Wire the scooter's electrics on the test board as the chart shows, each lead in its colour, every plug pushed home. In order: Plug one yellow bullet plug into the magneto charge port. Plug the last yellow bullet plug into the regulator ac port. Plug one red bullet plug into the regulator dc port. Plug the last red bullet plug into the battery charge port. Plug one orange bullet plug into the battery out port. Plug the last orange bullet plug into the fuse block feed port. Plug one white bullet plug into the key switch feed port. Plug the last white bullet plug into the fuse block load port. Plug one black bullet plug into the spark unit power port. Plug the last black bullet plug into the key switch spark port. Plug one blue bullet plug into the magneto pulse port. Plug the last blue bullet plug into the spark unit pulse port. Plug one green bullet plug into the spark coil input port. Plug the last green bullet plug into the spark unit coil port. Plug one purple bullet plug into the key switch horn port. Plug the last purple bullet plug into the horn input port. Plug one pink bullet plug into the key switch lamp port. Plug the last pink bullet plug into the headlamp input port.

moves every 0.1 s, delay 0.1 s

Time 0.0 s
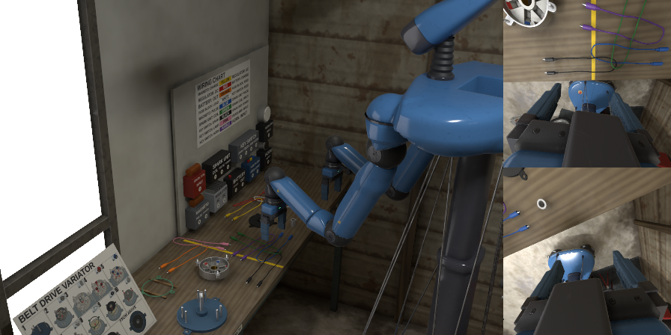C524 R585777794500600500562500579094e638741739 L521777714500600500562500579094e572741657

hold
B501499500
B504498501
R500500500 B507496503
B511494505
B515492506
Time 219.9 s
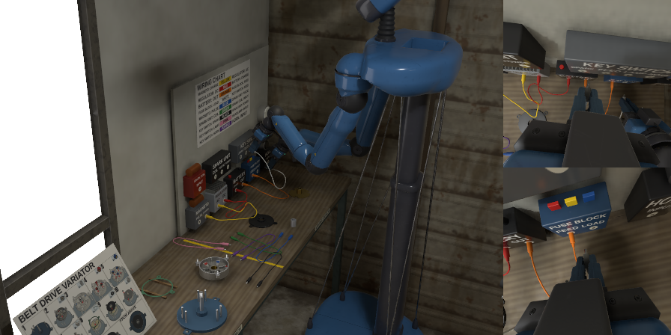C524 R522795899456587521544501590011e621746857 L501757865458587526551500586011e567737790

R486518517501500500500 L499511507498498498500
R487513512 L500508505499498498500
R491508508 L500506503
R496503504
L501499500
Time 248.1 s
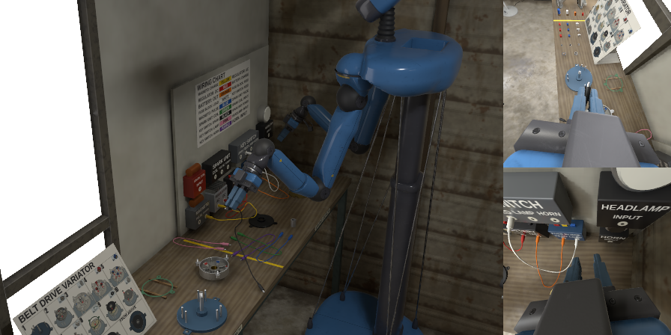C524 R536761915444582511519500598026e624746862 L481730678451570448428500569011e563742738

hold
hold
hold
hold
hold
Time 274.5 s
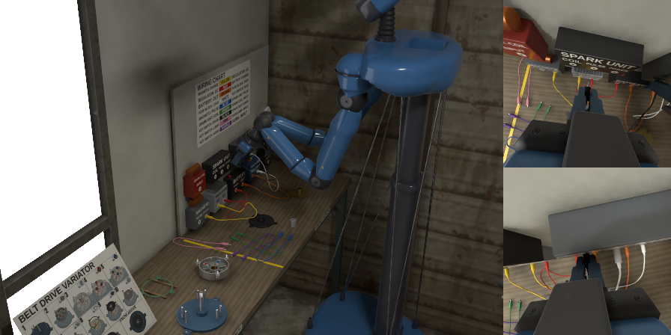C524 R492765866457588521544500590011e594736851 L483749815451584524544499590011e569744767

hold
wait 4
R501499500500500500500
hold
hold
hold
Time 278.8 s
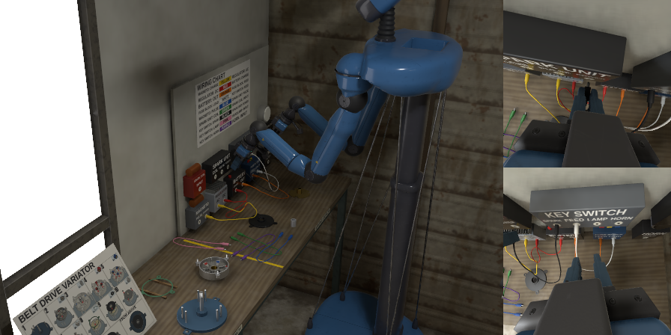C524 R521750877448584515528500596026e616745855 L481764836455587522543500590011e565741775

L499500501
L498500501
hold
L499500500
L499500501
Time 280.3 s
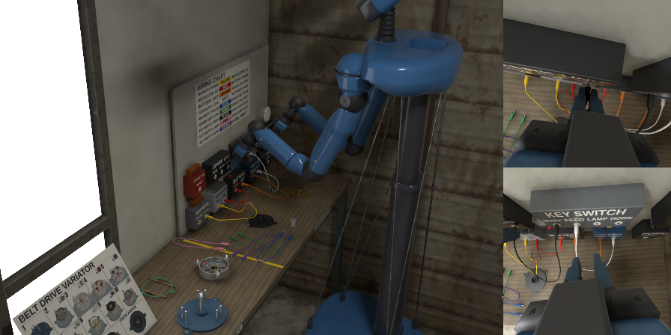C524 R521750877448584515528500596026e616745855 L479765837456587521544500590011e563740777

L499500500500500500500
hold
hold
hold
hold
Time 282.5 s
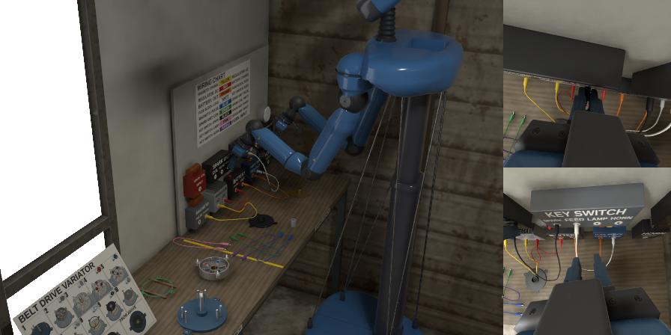C524 R521750877448584515528500596026e616745855 L477765837457587521544500590011e561740778

hold
hold
L494499503
L496499502
L497499501
L499499501
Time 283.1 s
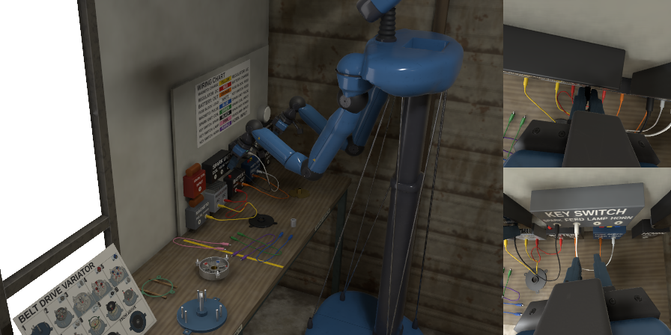C524 R521750877448584515528500596026e616745855 L477765837456587522544500590011e562740777

L500499500
L501499500
hold
hold
hold
hold
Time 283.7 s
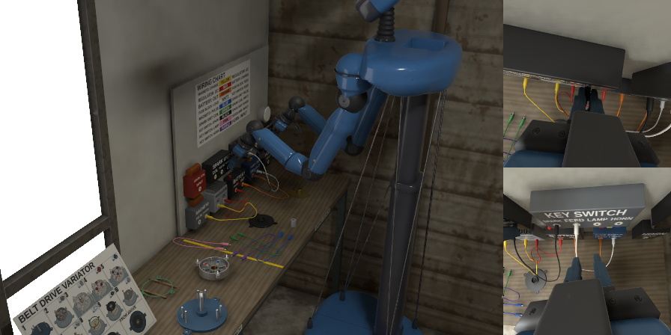C524 R521750877448584515528500596026e616745855 L477765837455587522544500590011e562740777

hold
L502499499
L503499499
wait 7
L501499500500500500500
hold
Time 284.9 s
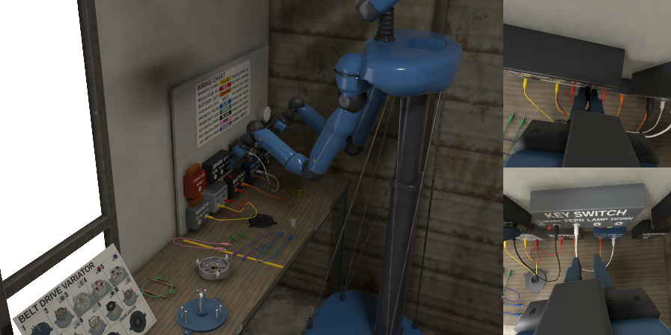C524 R521750877448584515528500596026e616745855 L477765837455586522544500590011e563740777

hold
hold
L500500500
hold
hold
hold
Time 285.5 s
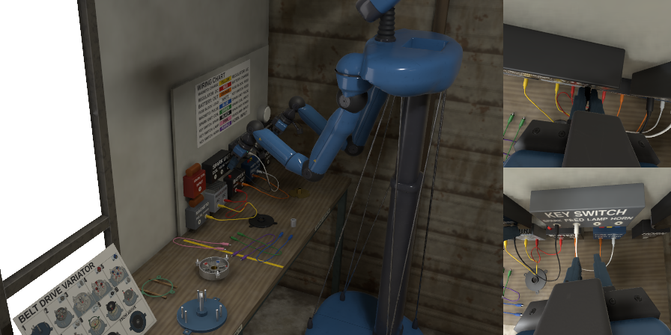C524 R521750877448584515528500596026e616745855 L477765837455586522543500590011e563740777

L500500500500500500515
hold
hold
hold
hold
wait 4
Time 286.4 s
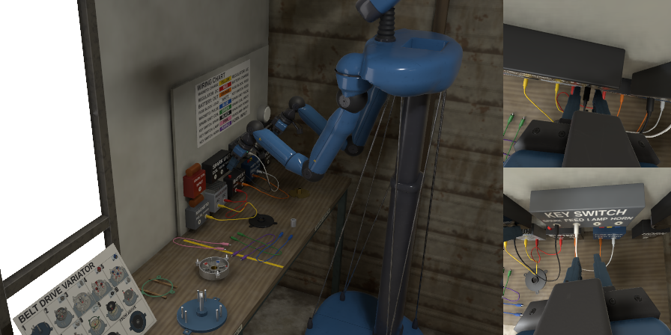C524 R521750877448584515528500596026e616745855 L477765837455586522543500590026e563740777

hold
L507491497
L513482494500501499500
L519477491
L523475490500502500500
L527478490500506500500
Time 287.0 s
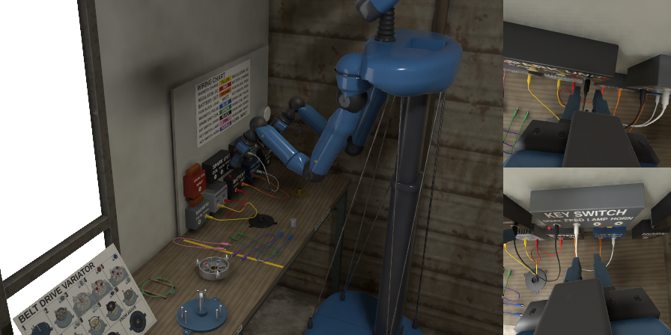C524 R521750877448584515528500596026e616745855 L484757835456587523545499590026e566742775

L529482490500508500500
L526488492500508501500
L519493494500507501500
L510497497500504500500
L503499499
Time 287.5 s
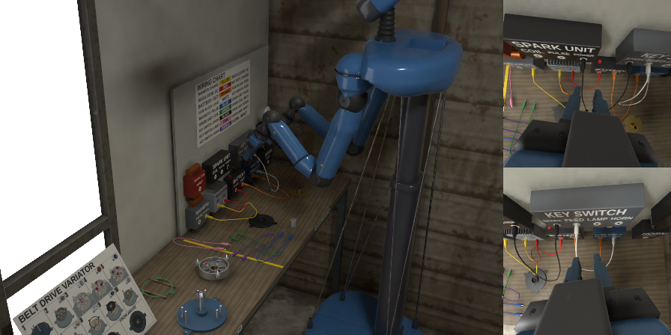C524 R521750877448584515528500596026e616745855 L497749830458586529556500583026e572744770

hold
hold
hold
hold
B500506500
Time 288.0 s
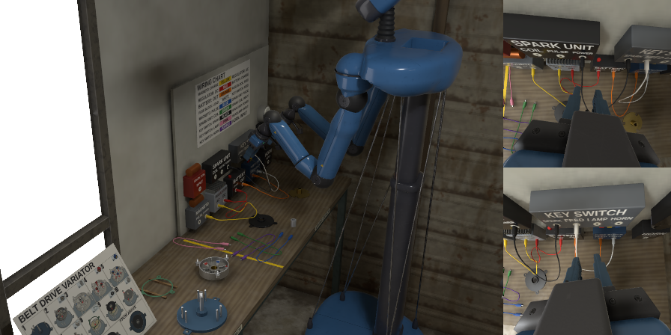C524 R521750877448584515528500596026e616745855 L497749830458586529556500583026e572744770

B500515500
B500526500
B501535501
B501544501
B501549501
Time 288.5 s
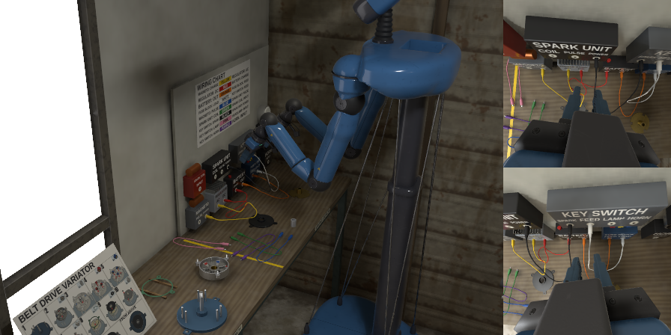C524 R514750864448584515527500596026e609745841 L490749817458586529556500583026e564744757

B501553501
B501555501
B501555501
B501553501
B501549501
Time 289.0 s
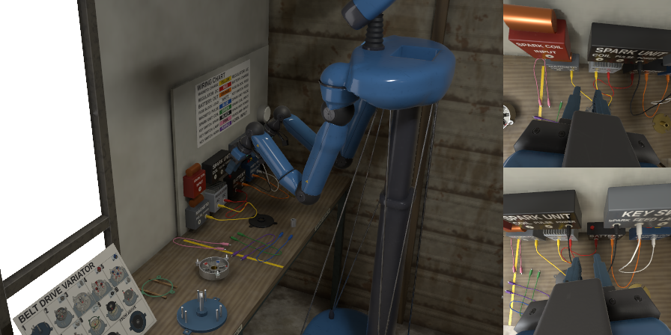C524 R499750836448584515527500596026e595745814 L476749789458586529556499583026e551744730

B501543500
B501535500
B501525500
B500515501
hold
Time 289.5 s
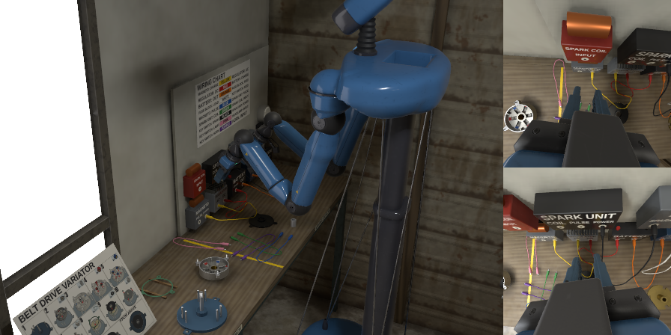C524 R491750820448584515527499596026e587745799 L467749773458586529555499583026e543744714

hold
hold
hold
hold
hold
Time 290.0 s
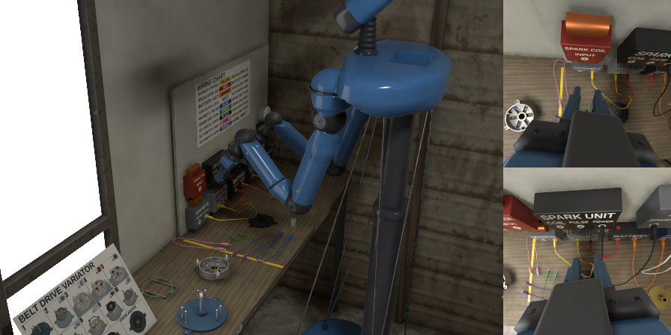C524 R492750821448584515527500596026e587745799 L468749774458586528555500583026e543744714

hold
hold
hold
L506503500500503500500
L511507497500507500500
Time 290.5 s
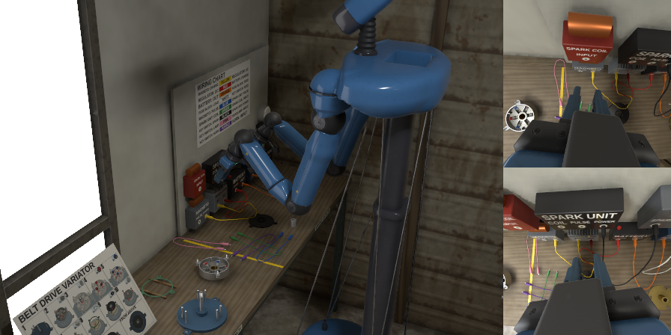C524 R492750821448584515527500596026e587745799 L469750773458586529557499582026e544744713

L516510495500510500500
L520514494500513500500
L523516494500515500500
L526517495499516500500
L526519496499516500500
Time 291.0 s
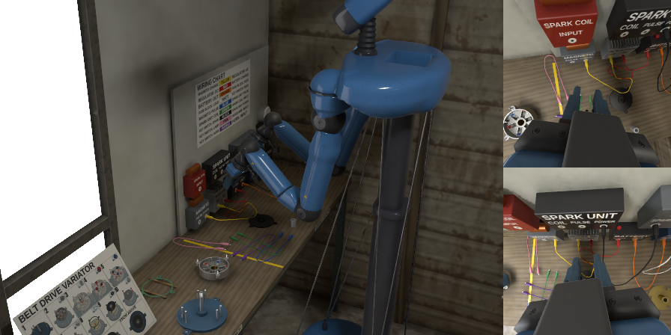C524 R491750820448584515527500596026e587745799 L480758771467586538576500565026e554747705

L525519496500516499500
L525519496500516499500
L525520496500516500500
L526520497500516500500
L526520497500516500500
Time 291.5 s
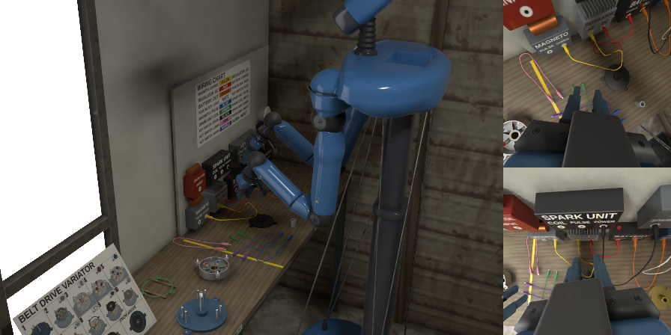C524 R491750820448584515527500596026e587745799 L494769769481587546592500539026e564748696

L525520498500517500500
L524521498500517500500
L524521499500516500500
L524521499500516499500
L524521500500516500500
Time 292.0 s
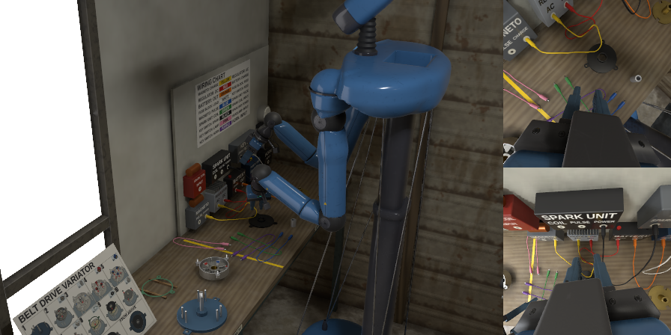C524 R491750820448584515527500596026e587745799 L508780768496587550600500508026e571747690

L524522500500516500500
L525523501500516500500
L525523502500516500500
L525523503500517500500
L524522504500516500500
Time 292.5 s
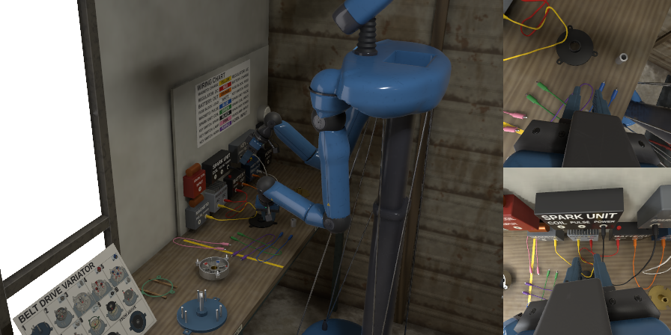C524 R492750820448584515527500596026e587745799 L522793769511587549597500477026e574747687

L522520504500514500500
L519517503500513499500
L514513502500509499500
L509509501500506500500
L504505500
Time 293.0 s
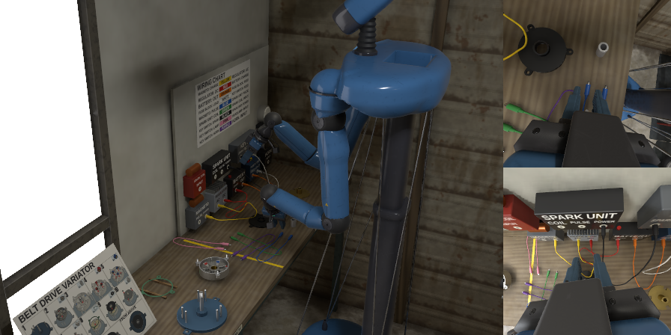C524 R491750820448584515527500596026e587745799 L531802771522587545590500457026e573747686

L501501500500501500500
hold
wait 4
L499499501
hold
L500500500
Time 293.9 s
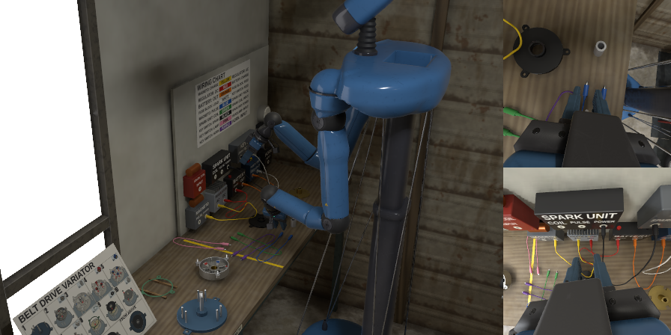C524 R491750820448584515527500596026e587745799 L531802771522587545590500456026e573747687

hold
hold
L501505500500500500494
L501511500
L501516501
L501518502500500500504
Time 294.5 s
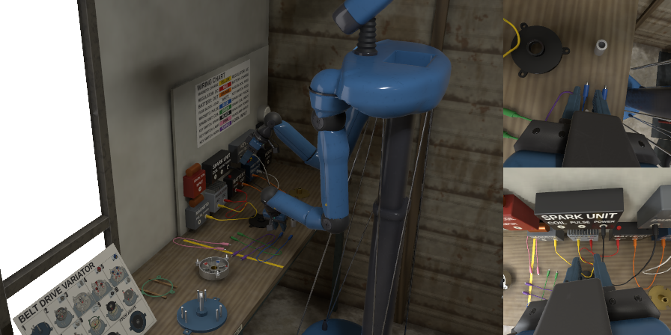C524 R491750820448584515527500596026e587745799 L531806771522587545590499456026e572747687

L501516501
L501511500
L501506500
hold
hold
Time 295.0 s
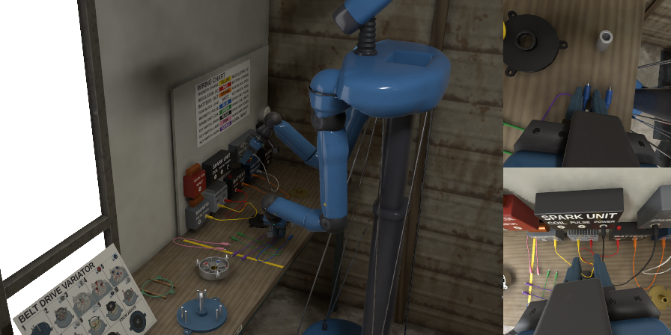C524 R491750820448584515527500596026e587745799 L531812772522587545590499456020e572747688

hold
hold
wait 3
L500501500
hold
hold
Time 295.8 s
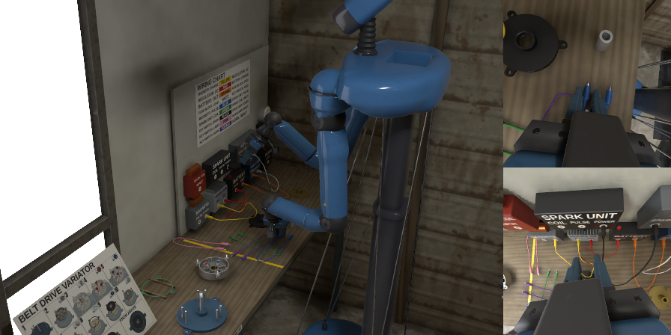C524 R491750820448584515527500596026e587745799 L531812772522587545590499456020e572747688

L500501500
hold
L500501500
L500501500
L500500500
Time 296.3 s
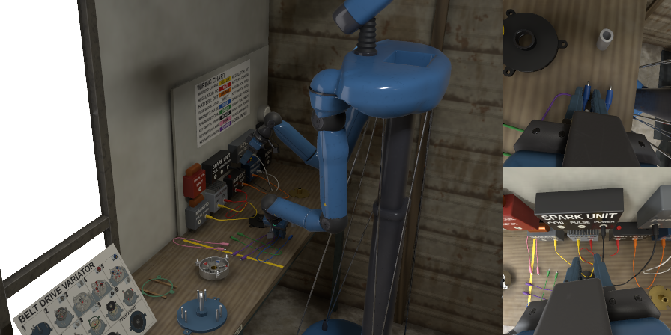C524 R491750820448584515527500596026e587745799 L531813772522587545590500456020e572747688

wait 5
L500500500500500500480
hold
hold
hold
hold
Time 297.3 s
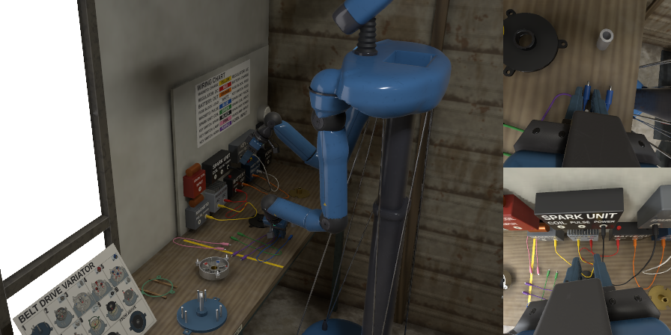C524 R491750820448584515527500596026e587745799 L531813772522587545590499456017e572747688

hold
hold
hold
hold
L500492499
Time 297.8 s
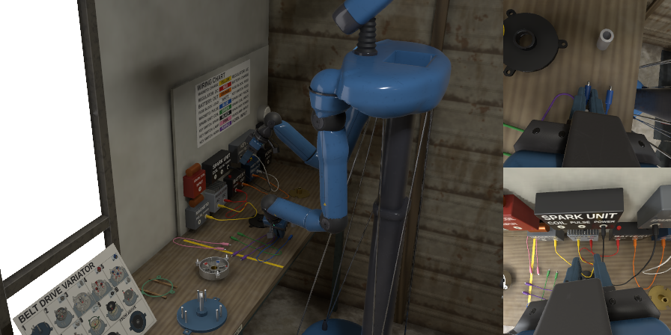C524 R491750820448584515527500596026e587745799 L531813772522587545590500456011e572747688

L499484498
L497476496500499500500
L495471493500497500500
L490468490500494500500
L485469487500492500500
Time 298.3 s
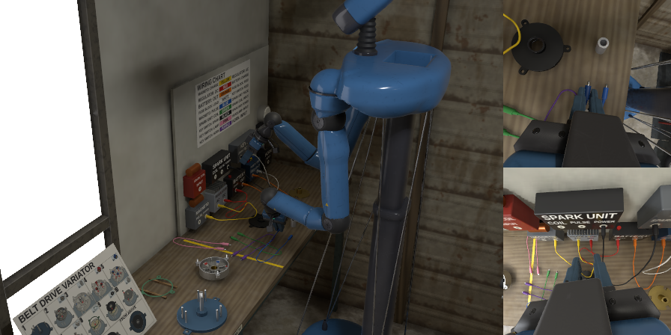C524 R491750820448584515527500596026e587745799 L529801769520587546591500459011e575746686

L479473485501489500500
L474477485501486500500
L473480485501485499500
L474482484501485500500
L475484483501485500500
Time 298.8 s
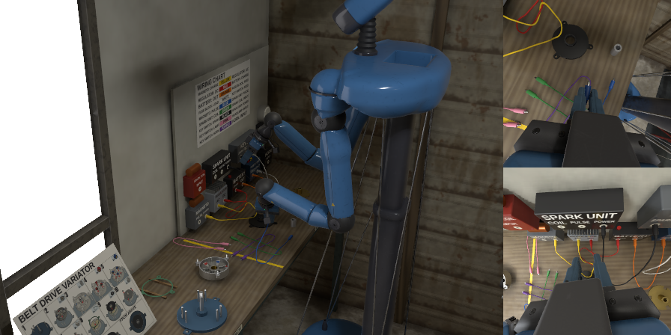C524 R491750820448584515527500596026e587745799 L517787761509586551598499483011e578746688

L475486482501485500500
L475487481501485500500
L475487480501485501500
L475488479501485501500
L475489479501485500500
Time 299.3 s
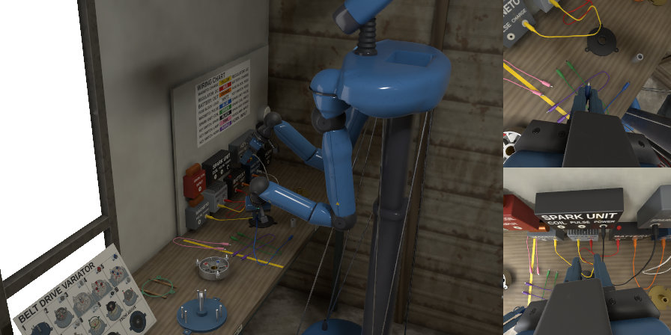C524 R491750820448584515527500596026e587745799 L503780750494584554599500511011e580746691

L476490479501485500500
L477490479500485501500
L477490478500485501500
L478491477501485500500
L479492476501485500500
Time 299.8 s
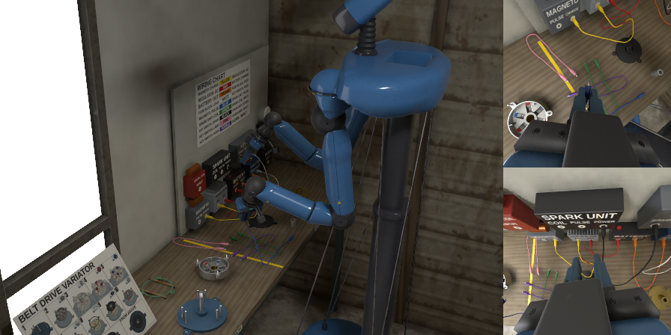C524 R491750820448584515527500596026e587745799 L490774737478583551592500539011e578747695

L479493474500485501500
L479492472500485501500
L479492471501485501500
L481492469501485501500
L482491467500485501500
